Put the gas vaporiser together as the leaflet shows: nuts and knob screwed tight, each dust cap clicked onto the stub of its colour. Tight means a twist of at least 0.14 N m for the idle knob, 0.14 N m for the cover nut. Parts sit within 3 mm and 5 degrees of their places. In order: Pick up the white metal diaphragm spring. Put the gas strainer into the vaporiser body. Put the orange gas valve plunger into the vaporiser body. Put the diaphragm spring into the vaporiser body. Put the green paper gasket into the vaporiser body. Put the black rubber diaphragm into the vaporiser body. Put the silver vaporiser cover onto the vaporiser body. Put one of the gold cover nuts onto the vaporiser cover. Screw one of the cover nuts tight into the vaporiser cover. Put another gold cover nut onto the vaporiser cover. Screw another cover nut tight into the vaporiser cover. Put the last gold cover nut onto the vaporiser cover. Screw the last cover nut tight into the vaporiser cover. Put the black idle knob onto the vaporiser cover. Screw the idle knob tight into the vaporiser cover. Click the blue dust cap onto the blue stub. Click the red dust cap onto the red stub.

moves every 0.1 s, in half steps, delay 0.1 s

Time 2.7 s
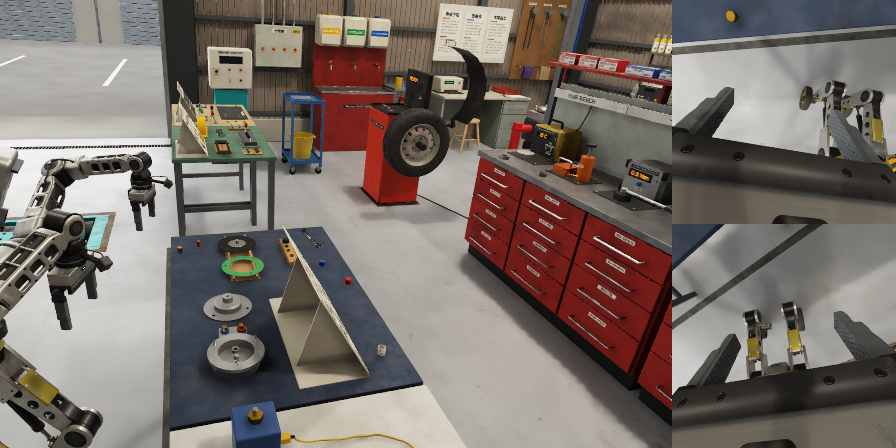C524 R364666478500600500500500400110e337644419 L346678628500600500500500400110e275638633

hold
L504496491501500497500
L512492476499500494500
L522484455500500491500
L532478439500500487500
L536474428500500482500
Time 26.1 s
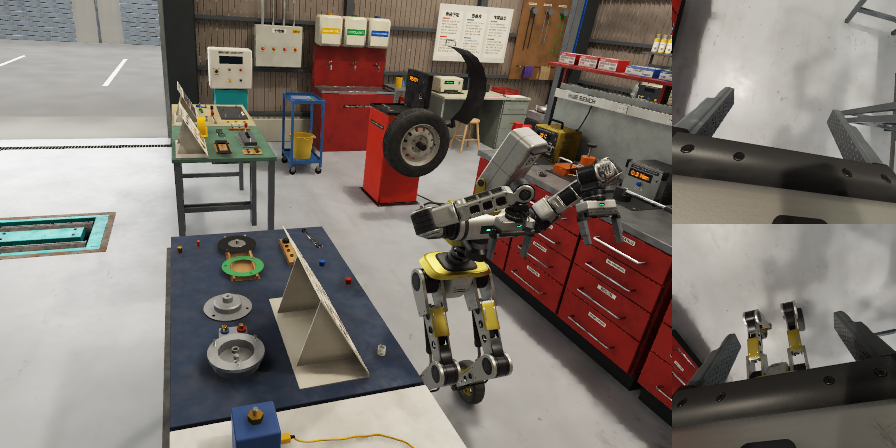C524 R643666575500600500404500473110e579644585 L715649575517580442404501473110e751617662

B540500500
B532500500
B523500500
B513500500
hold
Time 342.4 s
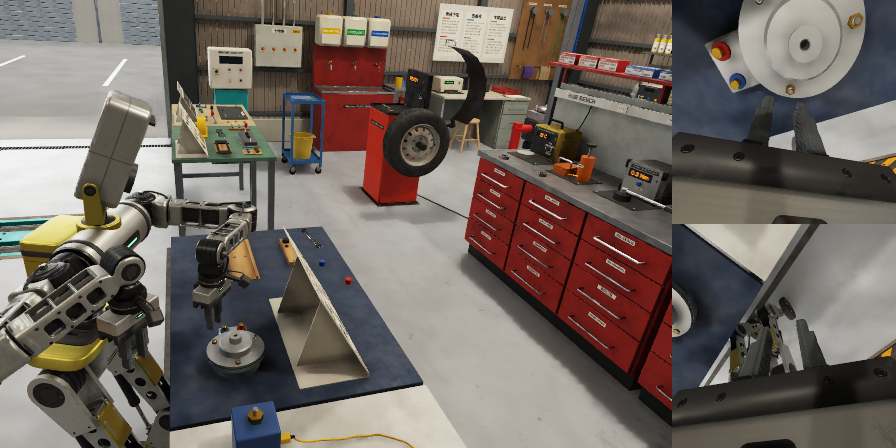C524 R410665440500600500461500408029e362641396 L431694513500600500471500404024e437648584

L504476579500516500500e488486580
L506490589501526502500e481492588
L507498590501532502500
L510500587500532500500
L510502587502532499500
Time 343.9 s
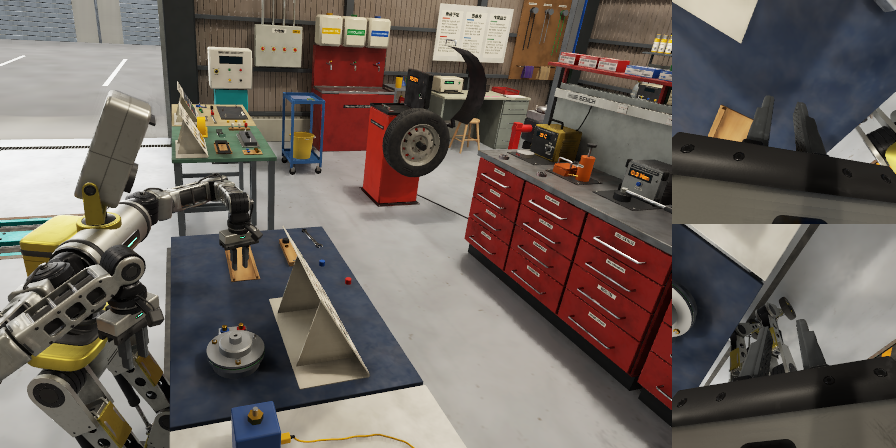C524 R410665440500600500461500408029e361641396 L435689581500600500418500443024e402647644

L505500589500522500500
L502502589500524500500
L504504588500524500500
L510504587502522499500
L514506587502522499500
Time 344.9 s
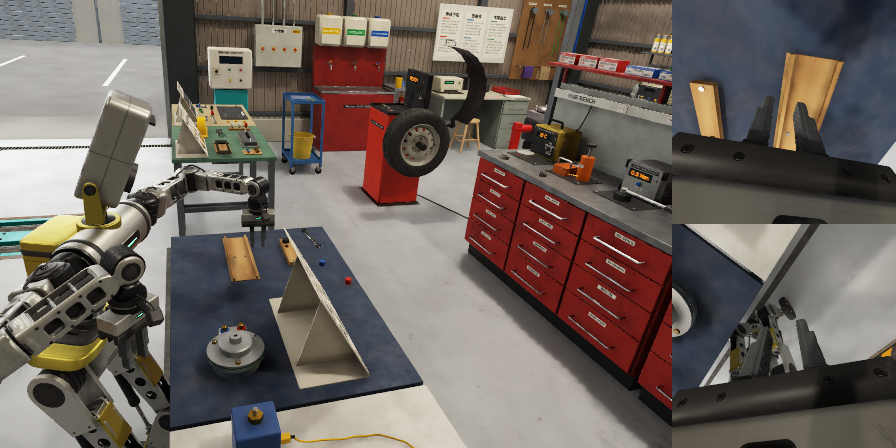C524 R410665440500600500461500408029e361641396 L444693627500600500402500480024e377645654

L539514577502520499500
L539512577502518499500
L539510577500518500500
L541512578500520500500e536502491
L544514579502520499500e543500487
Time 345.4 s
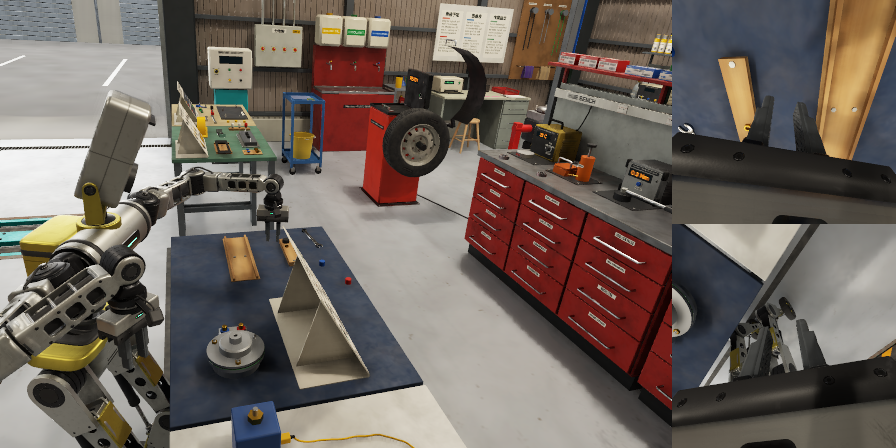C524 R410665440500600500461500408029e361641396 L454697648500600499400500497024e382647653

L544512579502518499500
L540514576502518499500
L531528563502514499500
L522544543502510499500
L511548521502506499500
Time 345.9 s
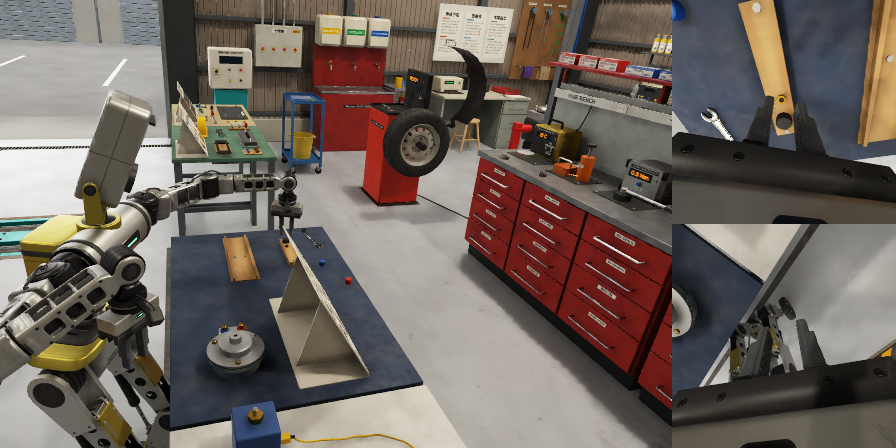C524 R410665440500600500461500408029e362641396 L464702668500600500401500514024e395649648

L503542505
L500526500
hold
hold
hold
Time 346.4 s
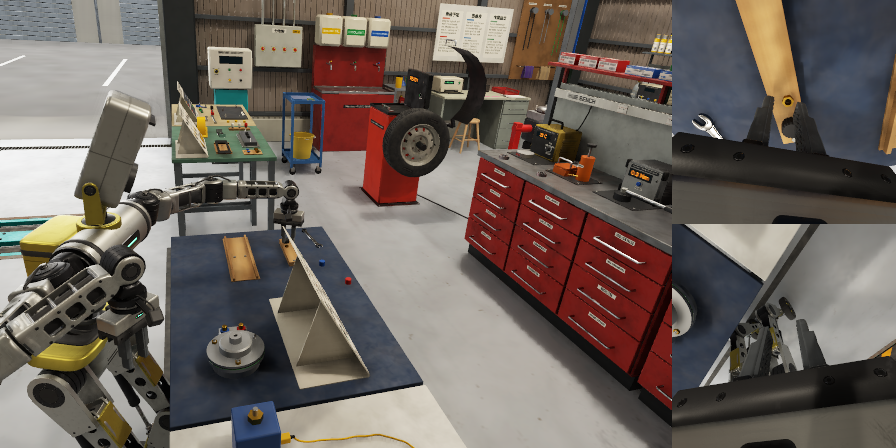C524 R410665440500600500461500408029e362641396 L465711671500600500401500516024e398651646

hold
L500502500500502500500
L498504501500504500500
L496506502500504500500
L496506502500504500500
L498508501500506500500
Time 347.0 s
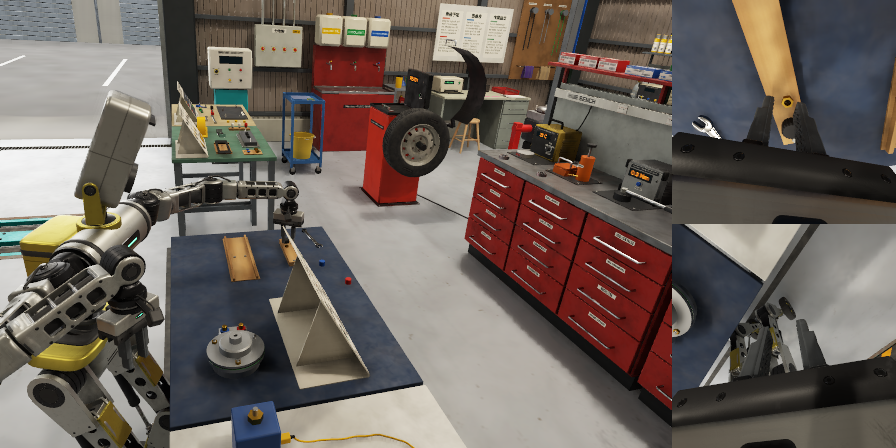C524 R410665440500600500461500408029e362641396 L465711671500600500402500518024e397652647

L498508501
L498508501
L498506501
L501506502
L501506502
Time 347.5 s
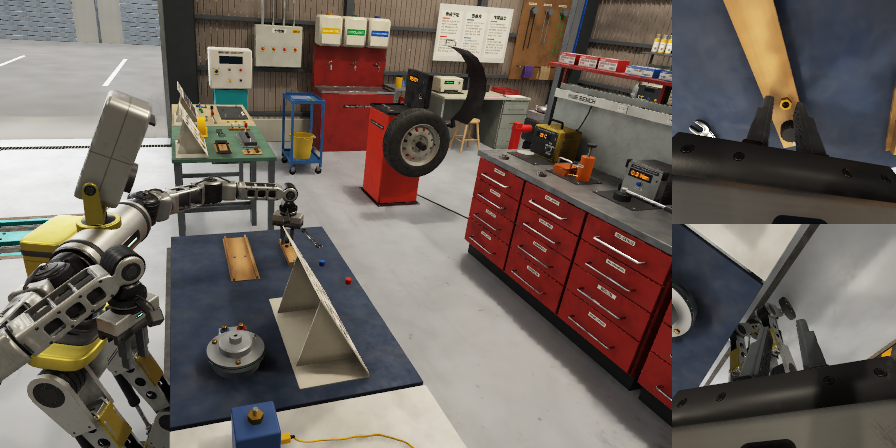C524 R410665440500600500461500408029e362641396 L464713672500600500402500521024e397652647

L500506500
L499504498
hold
hold
hold
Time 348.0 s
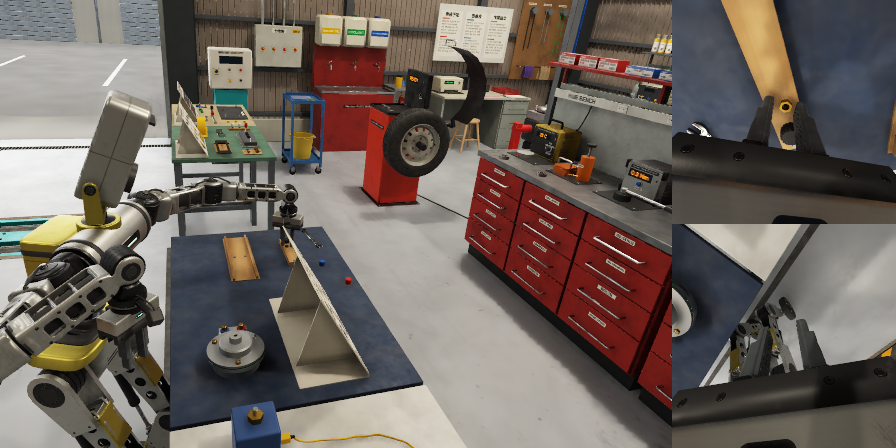C524 R410665440500600500461500408029e362641396 L464714672500600500402500521024e397653647

L500500500500502500483
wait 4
L500500500500500500495
hold
hold
L503482501
L503462501
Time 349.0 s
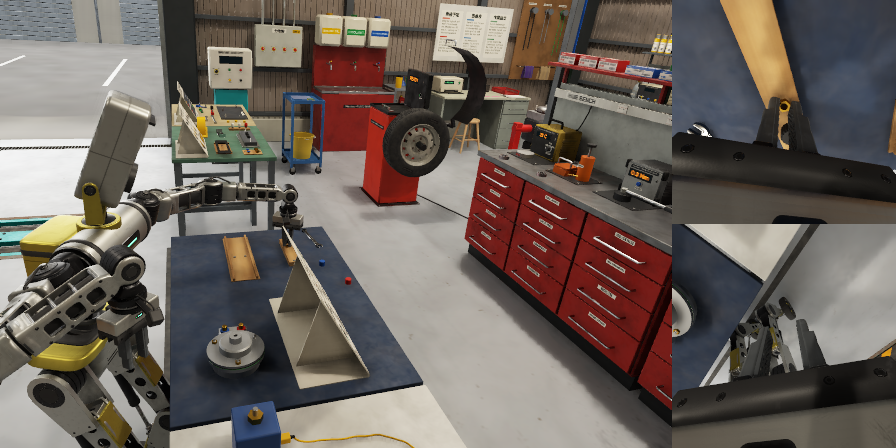C524 R410665440500600500461500408029e362641396 L464714672500600500402500522012e397653647

L501438497
L496428488
L484440468
L470462448
L461480432
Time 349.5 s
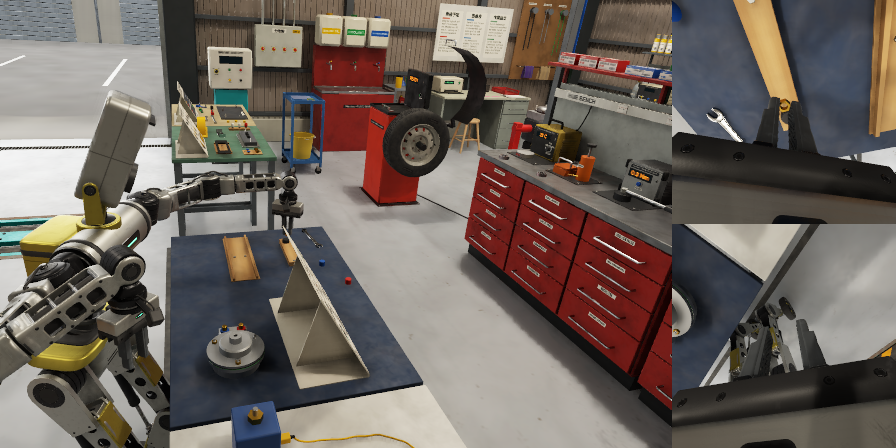C524 R410665440500600500461500408029e362641396 L464700668500600501402500522012e394648649

L461490423
L462492420
L462490420
L461488419
L461490417498502501500
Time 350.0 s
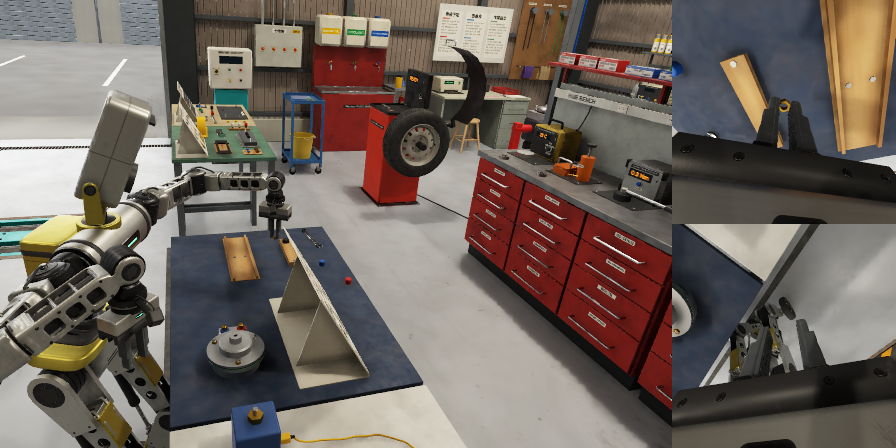C524 R410665440500600500461500408029e362641396 L453696649500600501402500522012e382647653

L461490417
L461488417
L462488420
L461488423
L467488420
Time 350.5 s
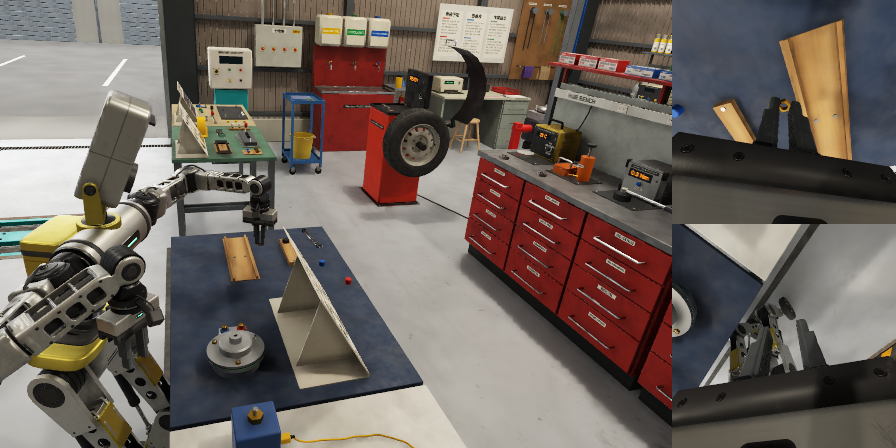C524 R410665440500600500461500408029e362641396 L443692627501600501403500523012e377645654

L474490417498502501500
Re500502500 L485494411e538500492
L490498409
L493498410
L493500410
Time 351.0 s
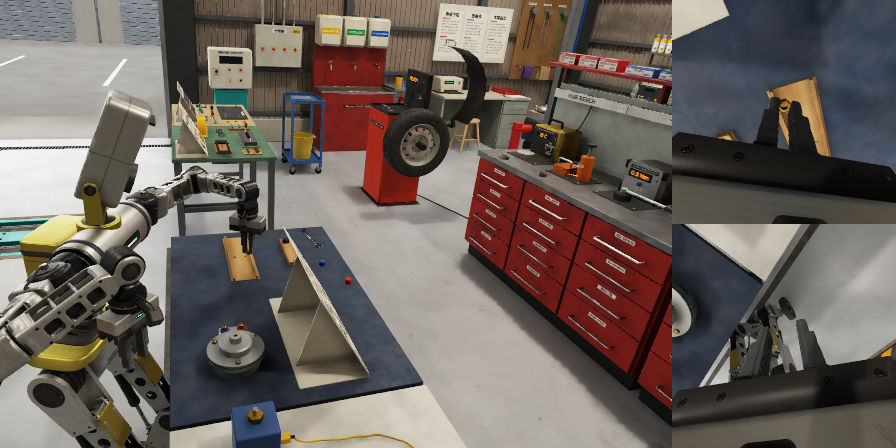C524 R409665440500600500461500408029e362641396 L437690605500600501403500523012e384646652

L494500411498502501500
L496500412
L498498411e576500455
L501498408
L502500410499502498500
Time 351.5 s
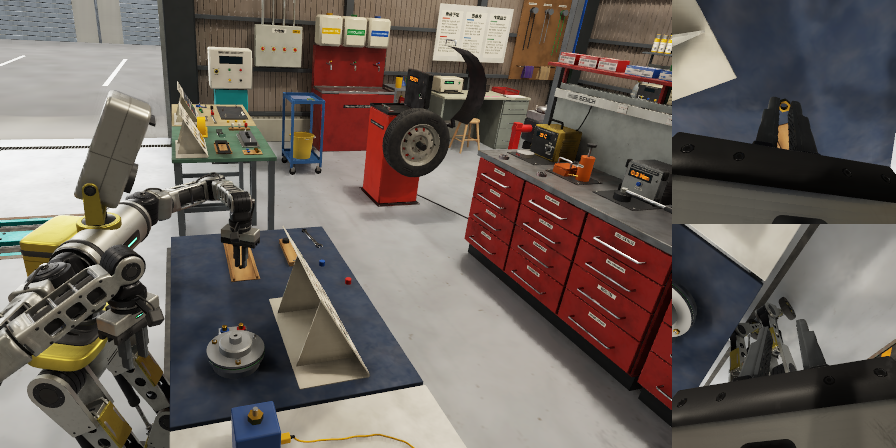C524 R410665440500600500461500408029e362641396 L435690581500600500403500524012e403647644

L501502412
L502502414
L505500412
L520500414
L532500417
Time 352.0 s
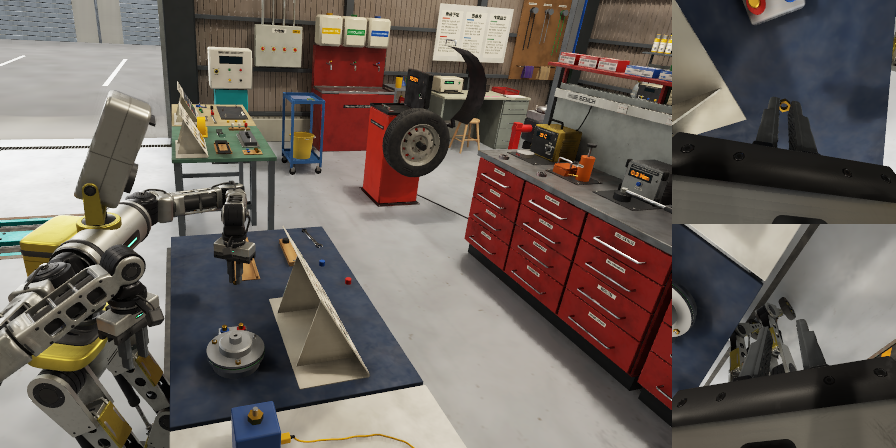C524 R410665440500600500461500408029e362641396 L436690557500600500403500525012e422648626

L538500420e542492427
L540498424
L545498424
L546498423
L545500424
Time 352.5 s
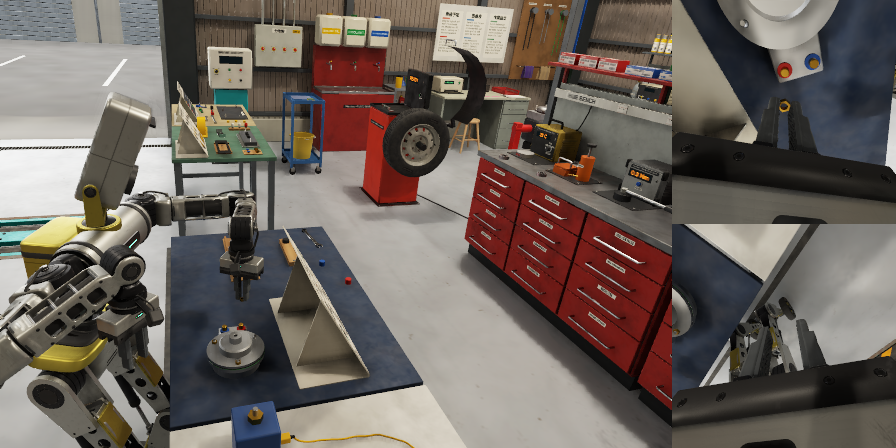C524 R410665440500600500461500408029e362642396 L446690535500600500403500525012e433647605

L541504426
L534518438
L528530453
L518538473
L507538492
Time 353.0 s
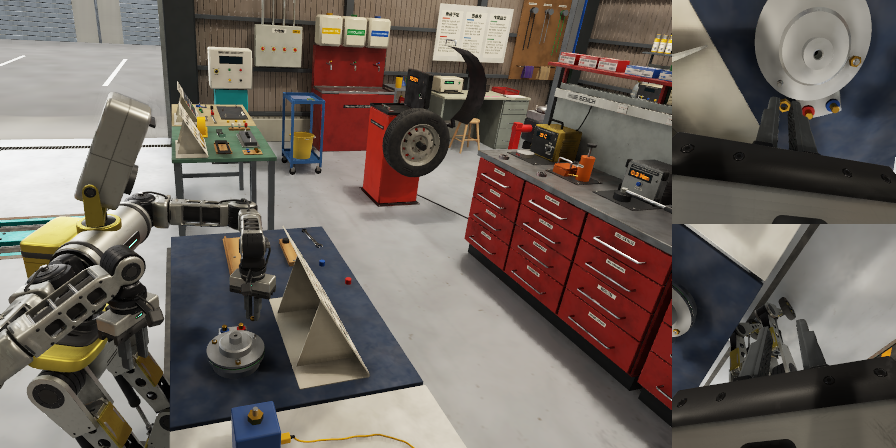C524 R410665440500600500461500408029e362642396 L456693517500600500403500525012e437648586

L502526499
hold
hold
hold
L499502503
L498508505
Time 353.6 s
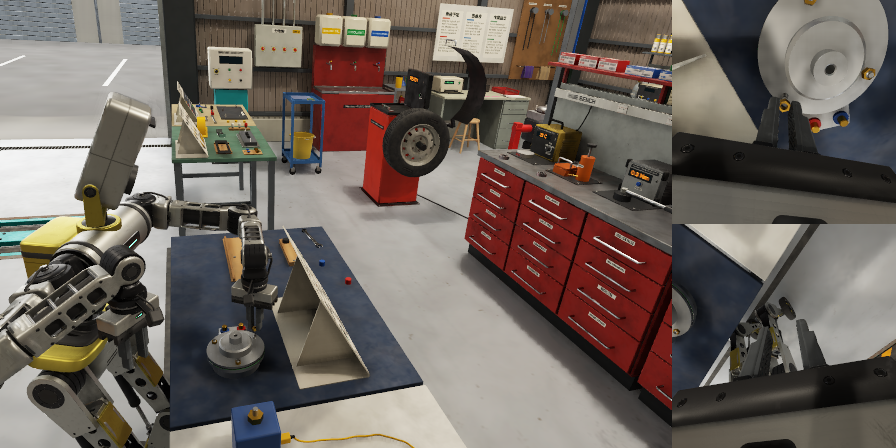C524 R410665440500600500461500408029e362642396 L457699516501600500403501525012e437651585

L498514505
L499518503
L500516500
L499510498
L502504499
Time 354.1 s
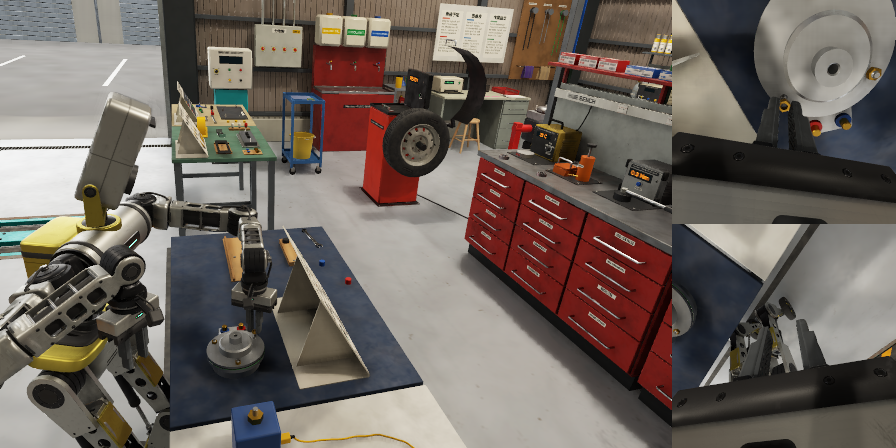C524 R410665440500600500461500408029e362642396 L457702517500600500403500525012e437652586

L500502500
hold
L500500500
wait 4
L502502499
L502504499
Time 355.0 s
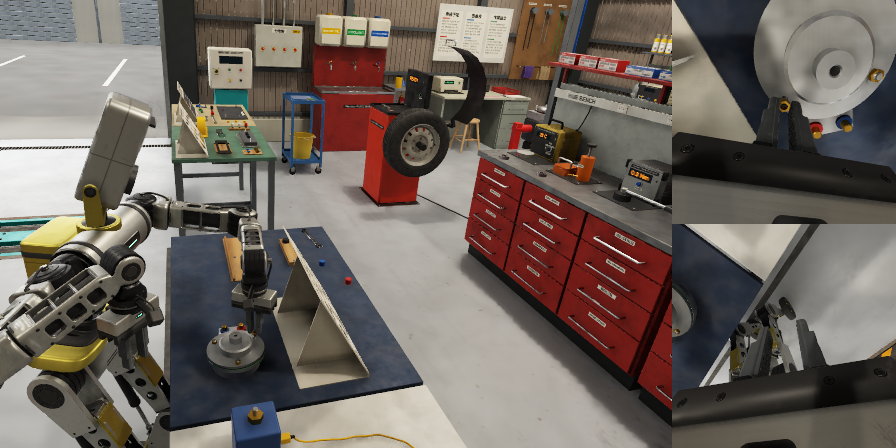C524 R410665440500600500461500408029e362642396 L457703517500600500403500525012e437653586

hold
L500504500
hold
L500502500
L500502500
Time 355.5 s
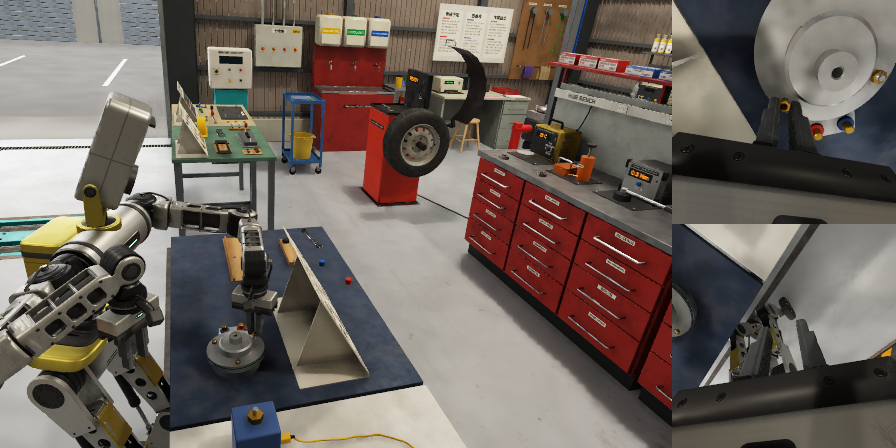C524 R410665440500600500461500408029e362642396 L457703516501600500403501525012e437653586

L500504500
hold
L502504499
L502504499
Le500494500
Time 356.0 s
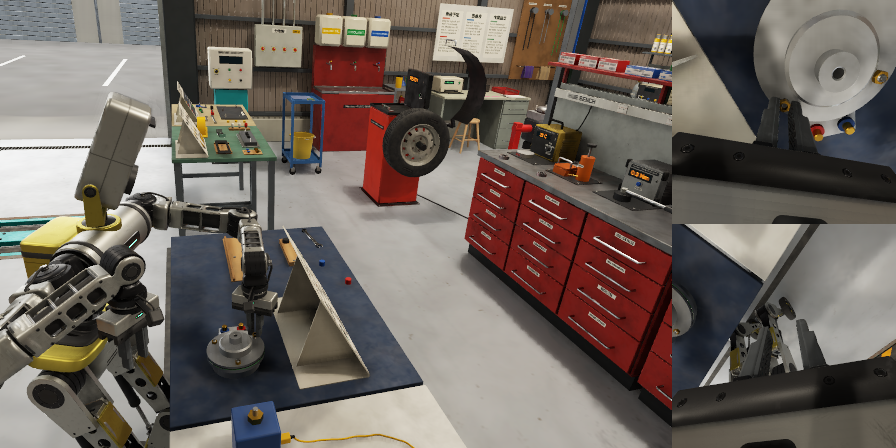C524 R410665440500600500461500408029e362642396 L457704517500600500403500525012e437654586

L502504499
hold
L502504499
L500500500500500500500
L502500499
hold
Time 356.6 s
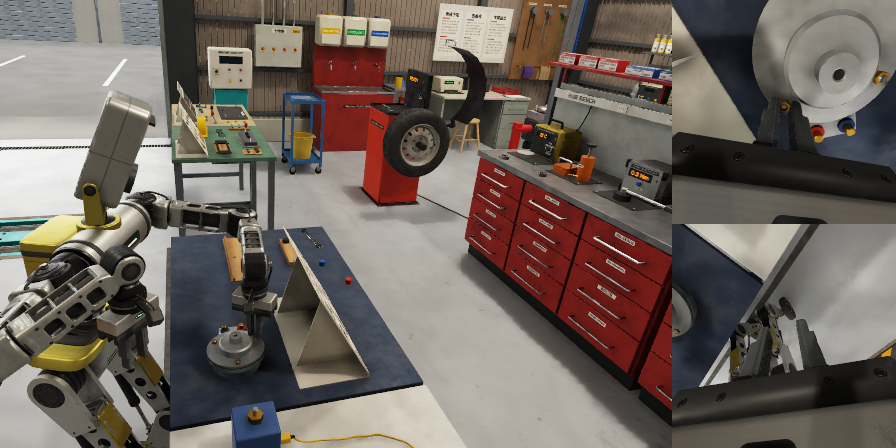C524 R410665440500600500461500408029e362641396 L457705517500600500403500525012e437653586

hold
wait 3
L502502499499506498500
L502502499499530498500
L502502499500554500500
L502502499500568500500
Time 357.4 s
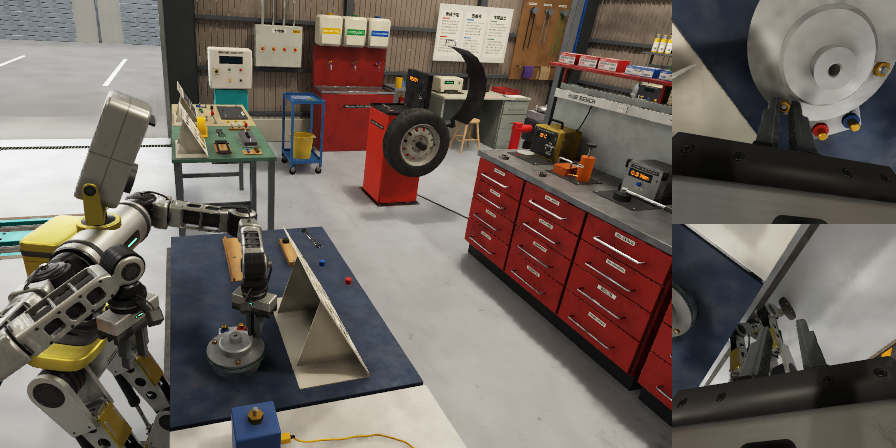C524 R409665440500600500461500408029e362641396 L457705516500600500408500539012e437653586

L500500500500572500500
L500500500500572500500
L500500500500570500500
L500500500500570500500
L500500500498566501500e501490502
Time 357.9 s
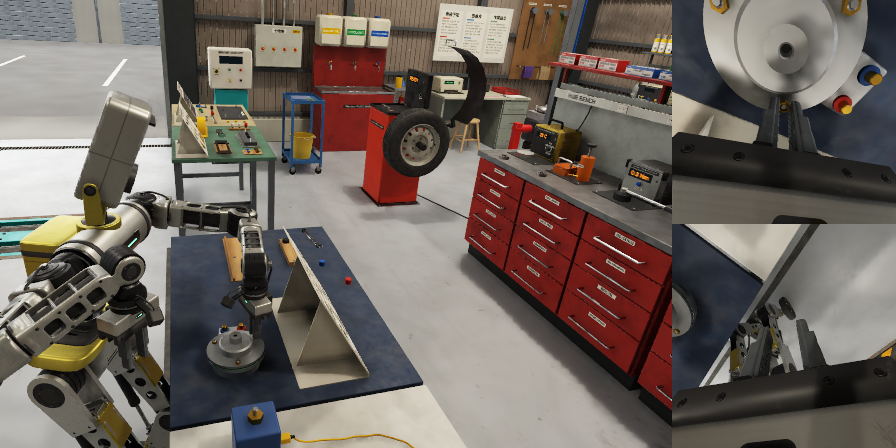C524 R410665440500600500461500408029e362641396 L457705517500600500451500587012e437653586

L500500500500540500500
L500500500500514500500
hold
hold
L500500500500500500515
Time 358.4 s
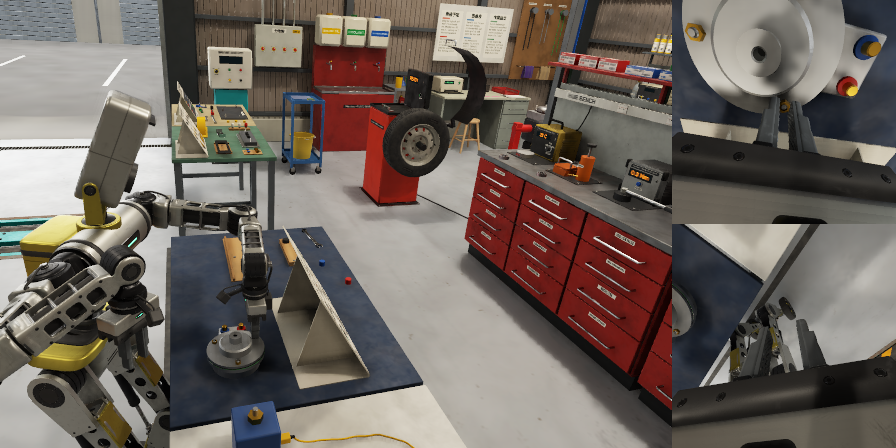C524 R410665440500600500461500408029e362641396 L457705517500600500474500596012e437651586

L500500500500500500506
hold
hold
L500500500500494500500
L500500500500460500500
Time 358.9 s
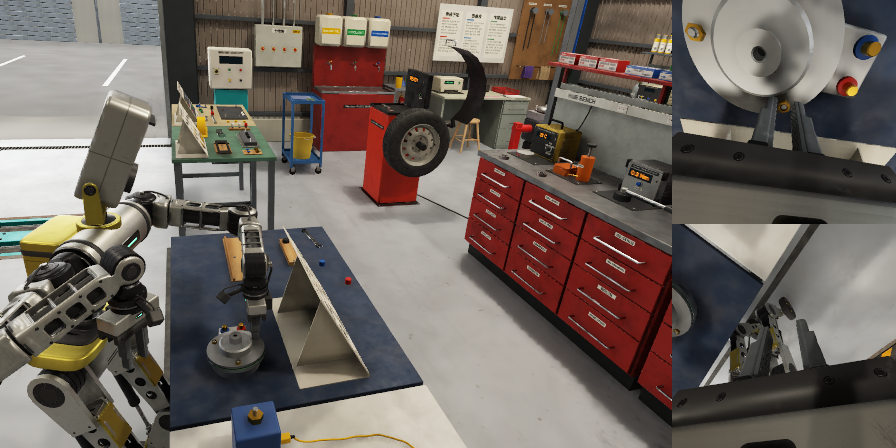C524 R410665440500600500461500408029e362641396 L457705517500600500473500596018e437651586

L500500500500426500500
L500500500500410500500
L500500500500406500500
L502500499500406500500
L502500499500412500500e501500497
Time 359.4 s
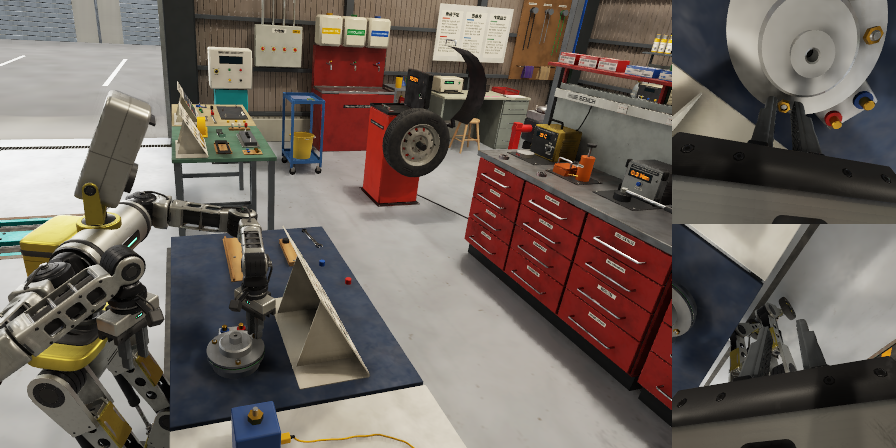C524 R410665440500600500461500408029e362641396 L457705516500600500417500555018e437653586

L502500499502446499500
L500500500500480500500
hold
L500500500500500500492
L500500500
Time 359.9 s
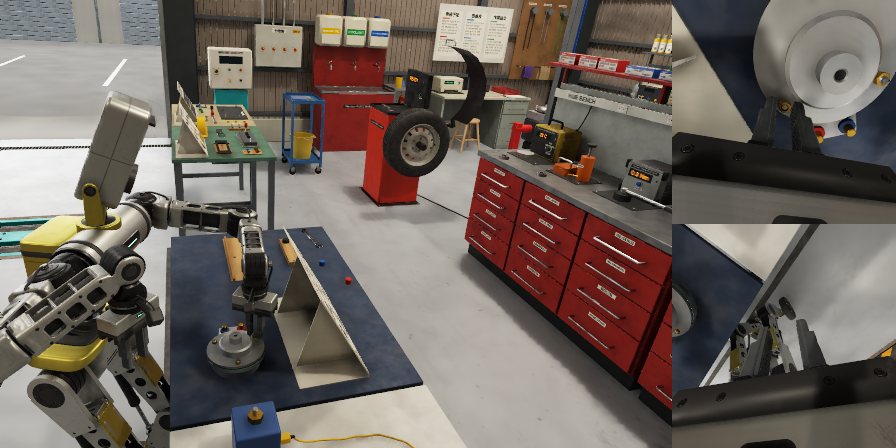C524 R410665440500600500461500408029e362641396 L457705516500600500403500525018e437653586

hold
hold
L503500501500508500497
L503500501500540500500
L503500501500574500500
L503500501500590500500
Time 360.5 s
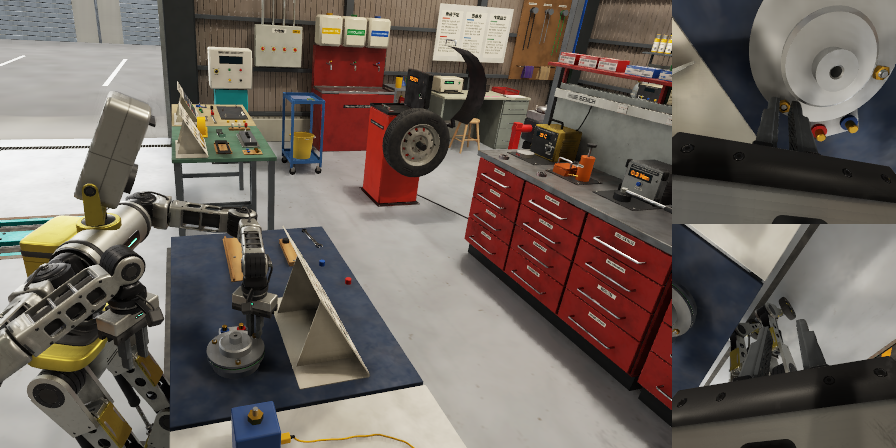C524 R409665440500600500461500408029e362641396 L457705516500600500407500537012e437653586

L503500501499594498500
L500502500499594498500e501490502
L500502500500588500506
L500502500500556500500
hold
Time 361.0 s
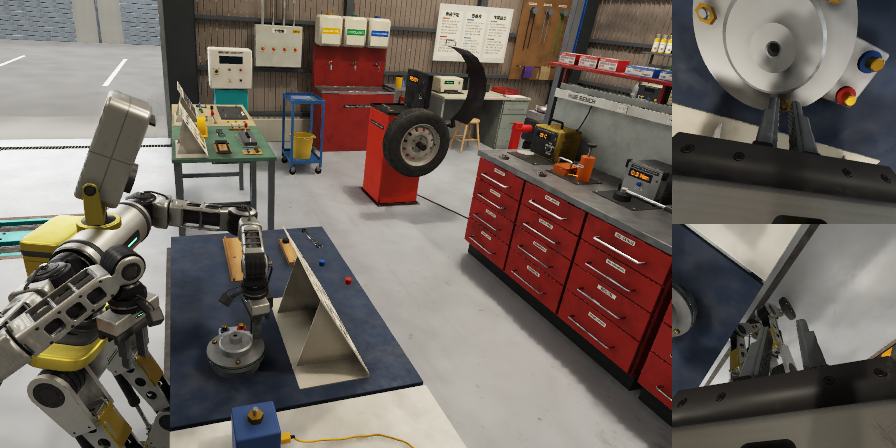C524 R410665440500600500461500408029e362641396 L457705517500600500465500594018e437652586

hold
L500500500500494500500
L500498500500462500500
L500498500500426500500
L500500500500408500500
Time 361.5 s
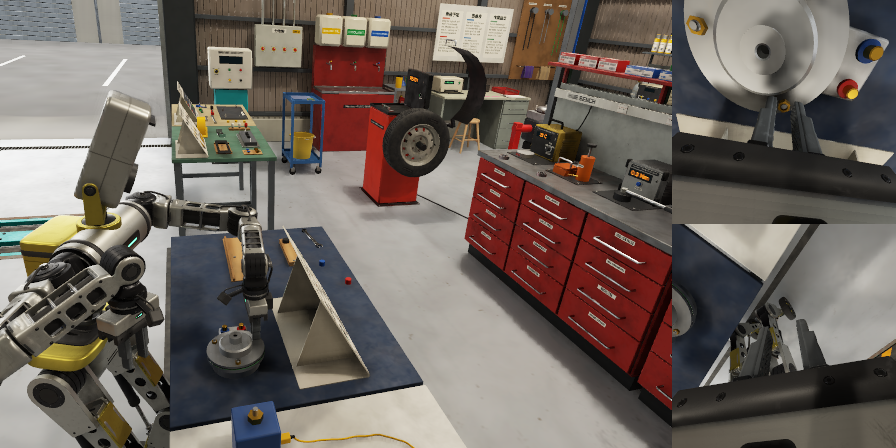C524 R410665440500600500461500408029e362641396 L457705517500600500463500593018e437652586

L500500500500406500500
L500500500500406500500e500502500
L499500498500412500500
L500500500500446500500
L500500500500480500500
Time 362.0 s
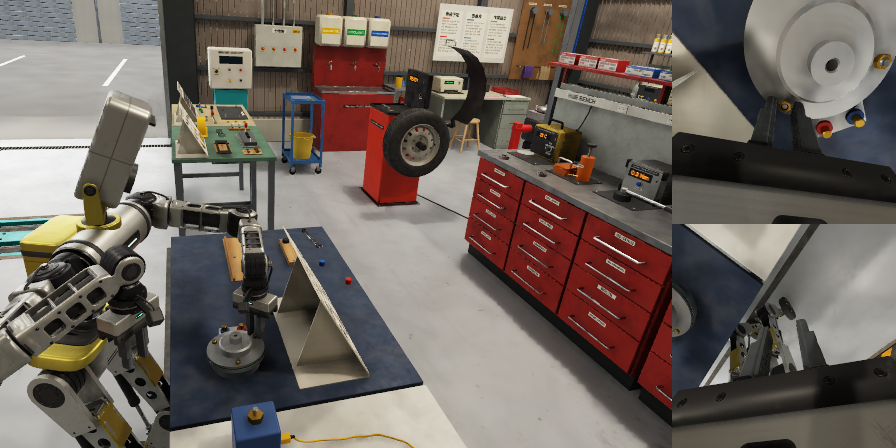C524 R410665440500600500461500408029e362641396 L457705517500600500406501534018e437653586

hold
L500500500500500500491
hold
hold
hold
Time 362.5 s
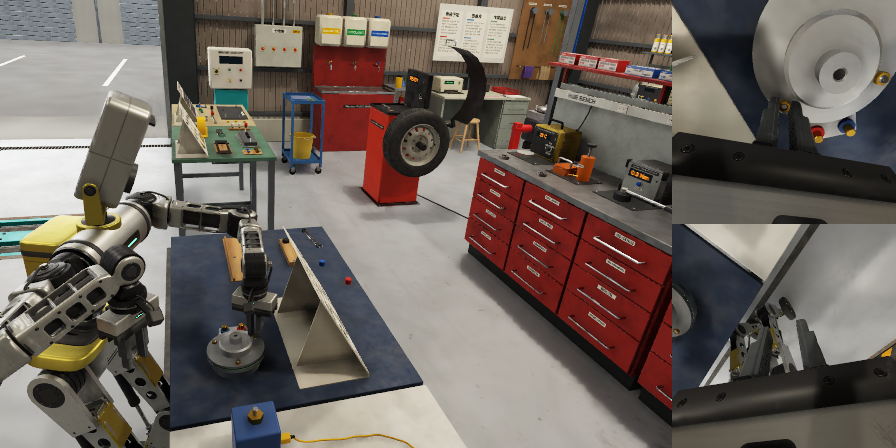C524 R409665440500600500461500408029e362641396 L457705517500600500403500525012e437654586

L500500500500508500500
L500500500500540500500
L500500500500574500500
L500500500500590500500
L502500499500592500500e501488502
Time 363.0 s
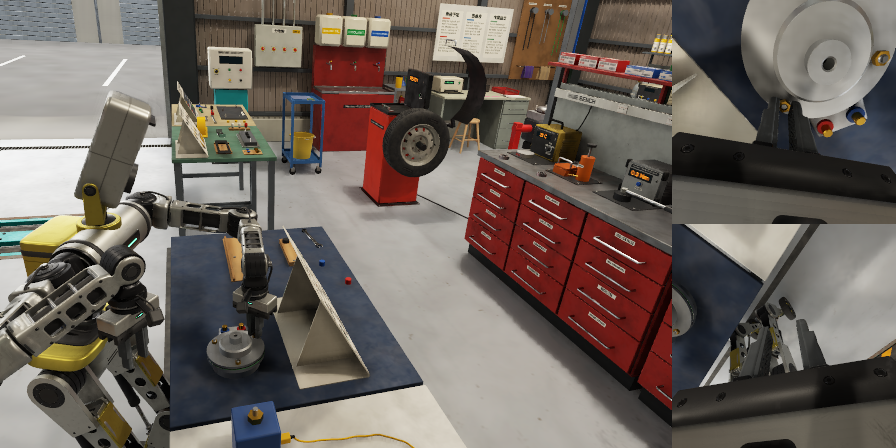C524 R410665440500600500461500408029e362641396 L457705517500600500414500551012e437653586

L500500500500594500500
L500500500500588500506
L500500500500556500500
L500500500500514500500
L499500498500464500500
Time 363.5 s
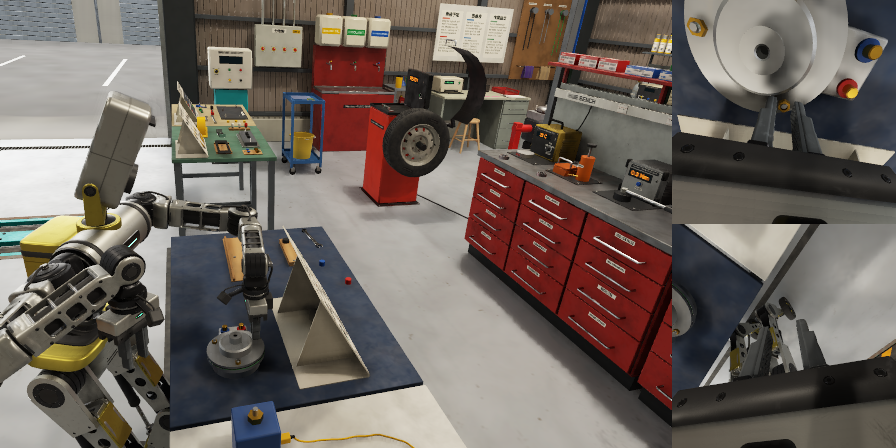C524 R410665440500600500461500408029e362641396 L457705517500600500472500596018e437652586

L500500500500426500500
L500500500500408500500
L501500502500406500500e500500500
L500500500500406500500
L500500500502412499500
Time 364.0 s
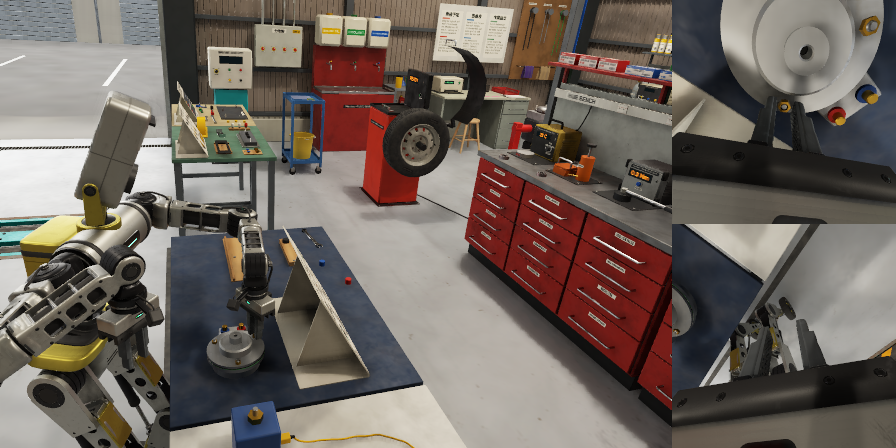C524 R410665440500600500461500408029e362641396 L457705517500600500422500563018e437653586

L500502500500446500500
L500500500500480500500
hold
L500500500500500500491
hold
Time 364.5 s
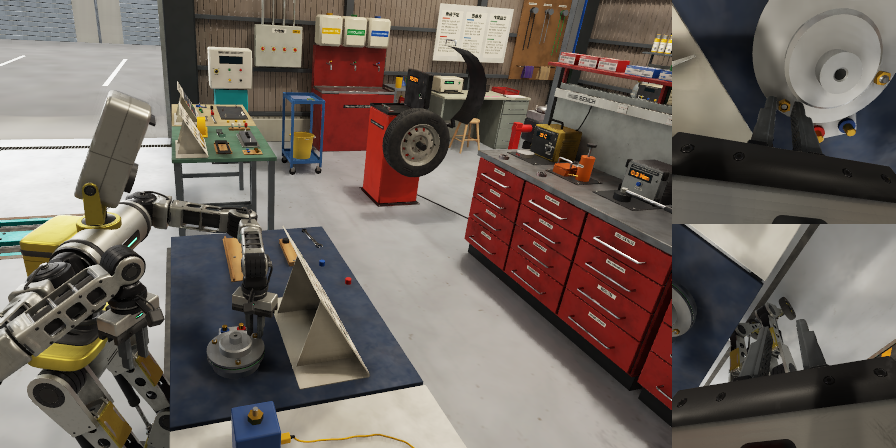C524 R410665440500600500461500408029e362641396 L457705517500600500403500525018e437654586

hold
L500500500
L500500500500506500500
L500500500500540500500
L500502500500574500500
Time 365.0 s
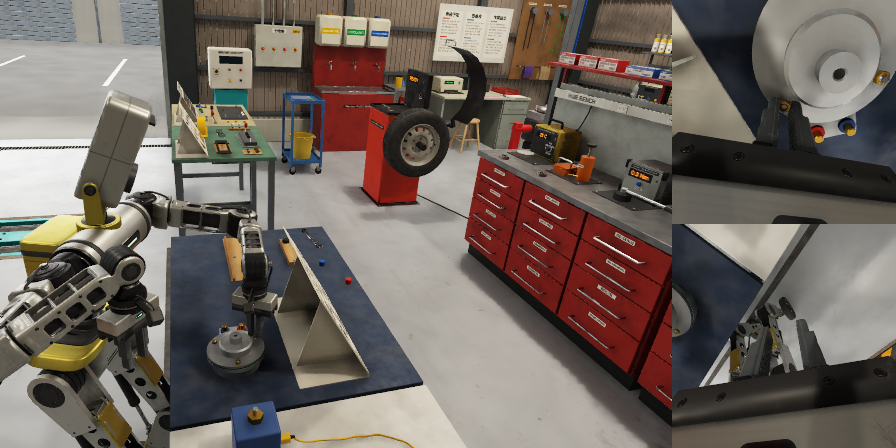C524 R410665440500600500461500408029e362641396 L457705517500600500404500527012e437654586

L500502500500590500500
L500500500500594500500e502488499
L500500500500594500500
L500500500500588500500
L500500500500556500500
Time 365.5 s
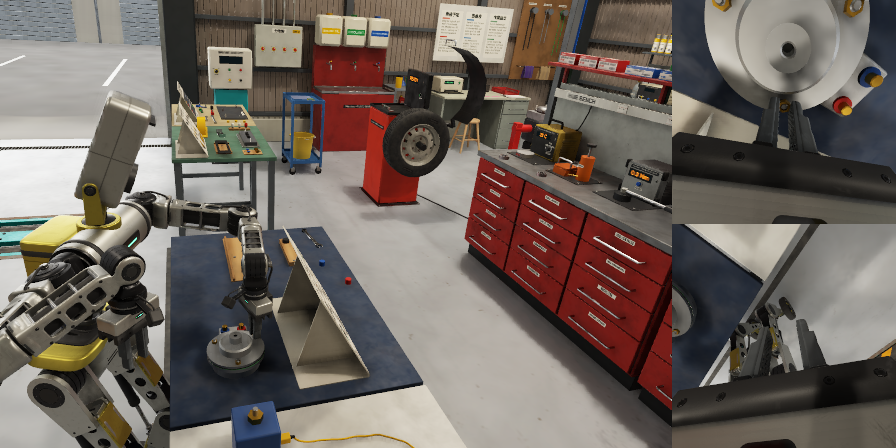C524 R410665440500600500461500408029e362641396 L457705517500600500451500587012e437652586

hold
hold
hold
L500500500500500500506
hold
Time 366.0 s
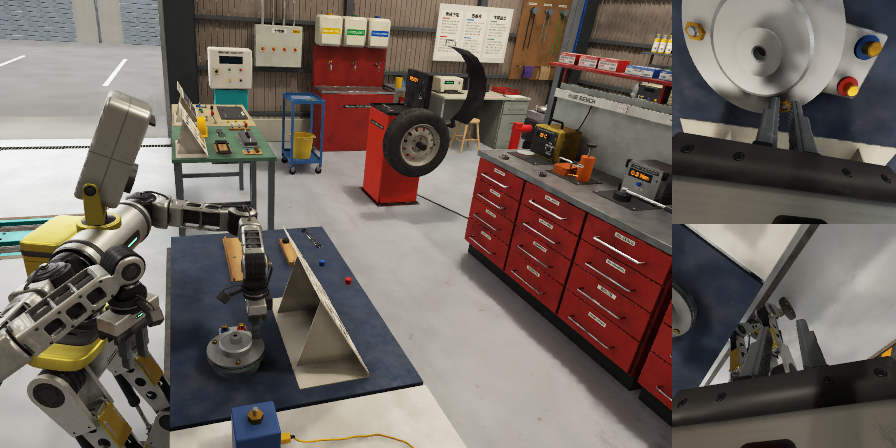C524 R410665440500600500461500408029e362641396 L457705517500600500474500596012e437652586

hold
hold
L500500500500478500500
L497500499500442500500
L497500499500416500500
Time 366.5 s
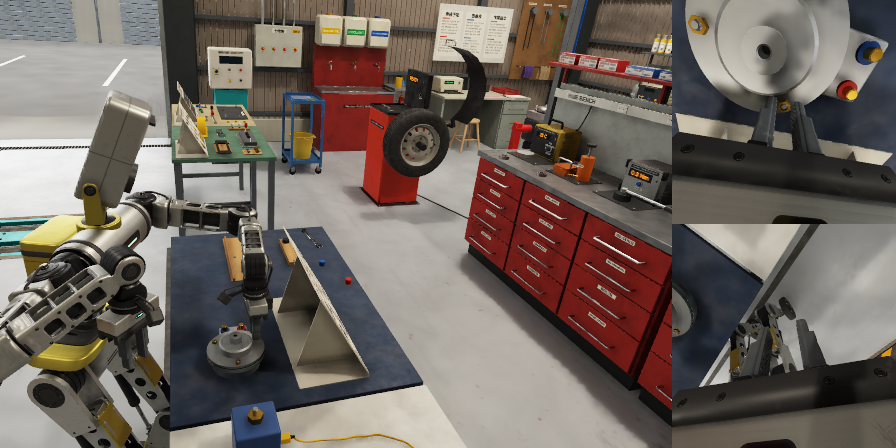C524 R410665440500600500461500408029e362641396 L457705517500600500462500593018e437652586

L500500500500408500500e500500500
L501500502500406500500
L503500501500406500500
L501502502500426500500
L500500500500464500500
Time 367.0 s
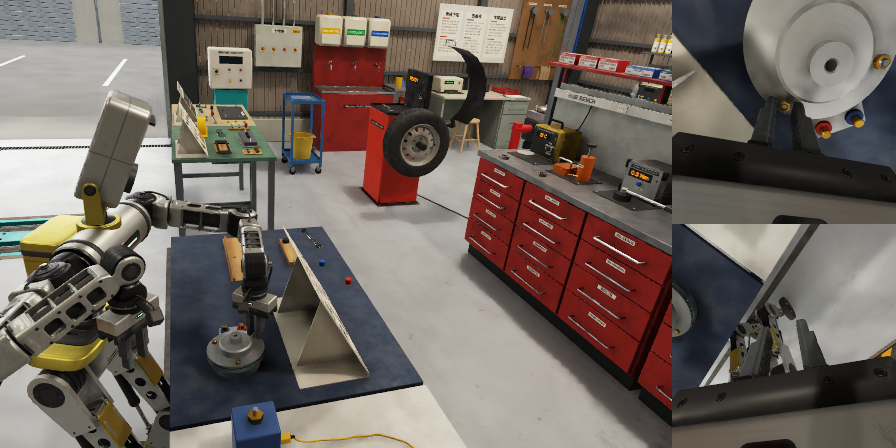C524 R410665440500600500461500408029e362641396 L457705517500600500406500534018e437653586

L500500500
hold
L500500500500500500491
hold
hold
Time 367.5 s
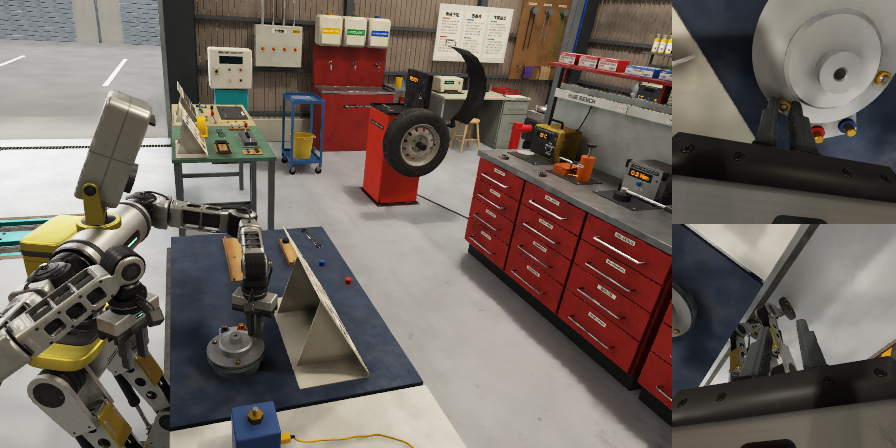C524 R410665440500600500461500408029e362641396 L457705517500600500403500525012e437654586

hold
L500500500500522500500
L500500500500558500500
L500500500500584500500
L500500500500592500500e502488499
L500500500500594500500
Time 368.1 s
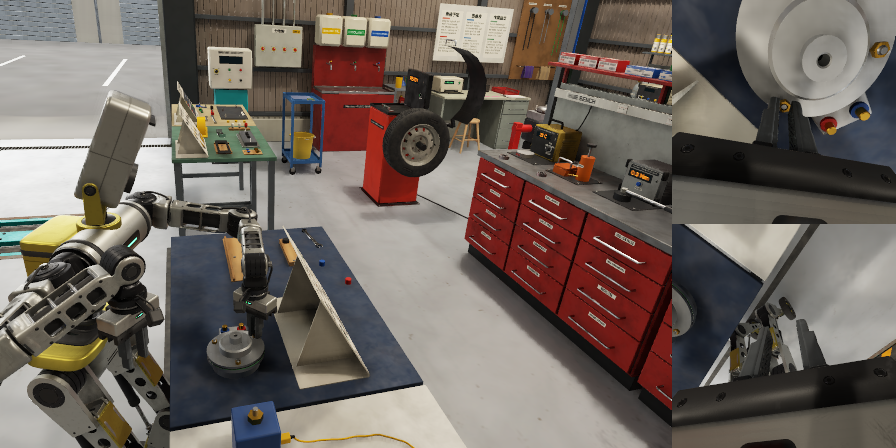C524 R410665440500600500461500408029e362641396 L457705517500600500419500558012e437653586

L500500500500594500500
L500500500500574500506
L500498500500536500500
hold
L500500500500500500500
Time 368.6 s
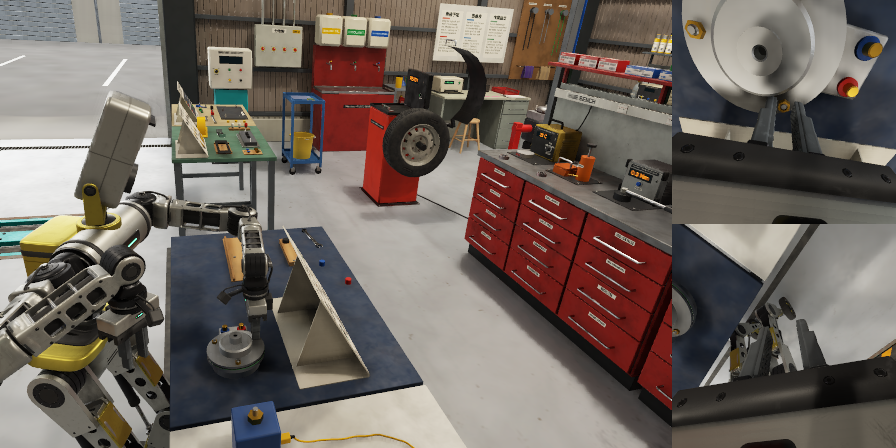C524 R410665440500600500461500408029e362641396 L457705517500600500473500596018e437652586

L500500500500480500500
L500500500500442500500
L500500500500414500500
L500500500500406500500e500500500
L500500500500406500500
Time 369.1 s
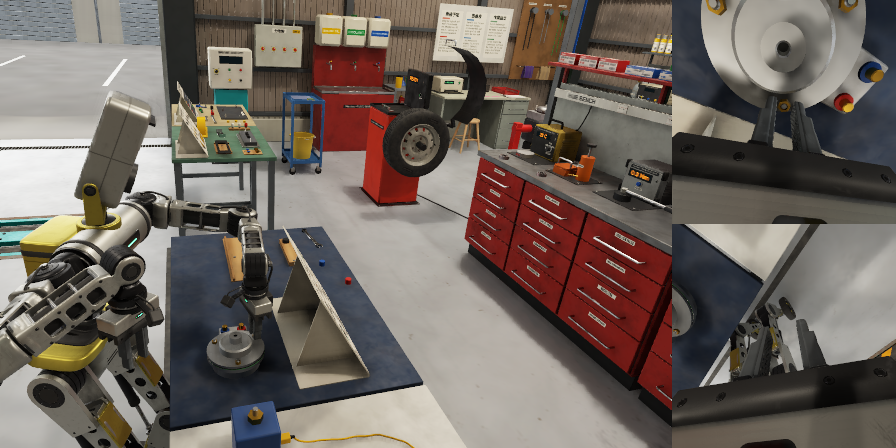C524 R410665440500600500461500408029e362641396 L457705517500600500441500581018e437653586

L500500500500406500500
L498500501500428500500
L498500501500464500500
hold
hold
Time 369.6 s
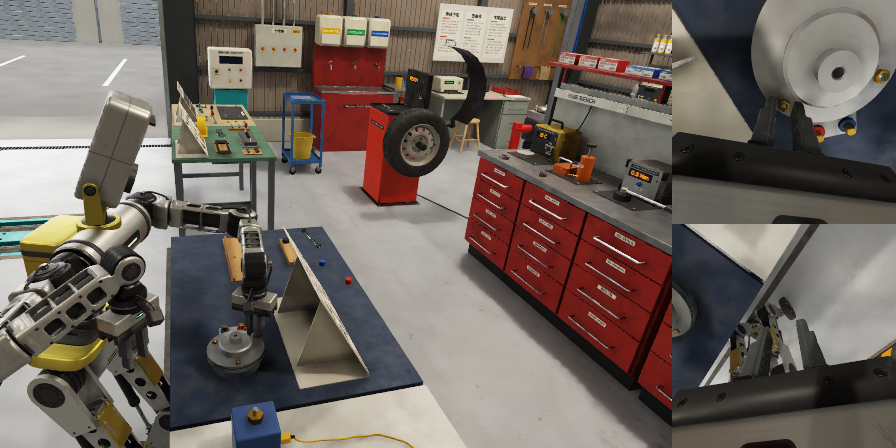C524 R410665440500600500461500408029e362641396 L457705517500600500403501525018e437654586

L500500500501502502491
hold
L500500500
hold
L500500500500520500500
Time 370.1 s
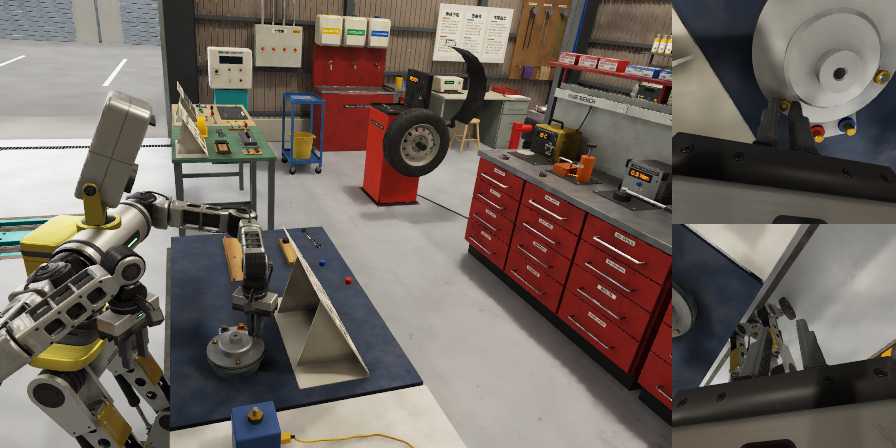C524 R410665440500600500461500408029e362641396 L457705517500600500403500525012e437654586

L500502500500558500500
L500502500500584500500e501488502
L500502500500592500500
L500502500500594500500
L500502500500594500500
